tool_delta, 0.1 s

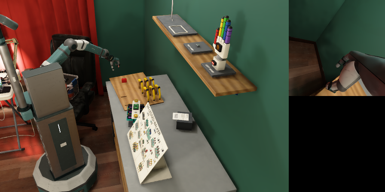R -264 1167 2099, 7 100 2, 65 -7 76, 38, tips 15 11 125, 15 83 125, 7 44 75. Base. Camera 1258, 0 58 81, 100 0 0

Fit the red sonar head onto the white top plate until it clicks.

R470492501504508516501t500500500i500500500m500500500 B500500500
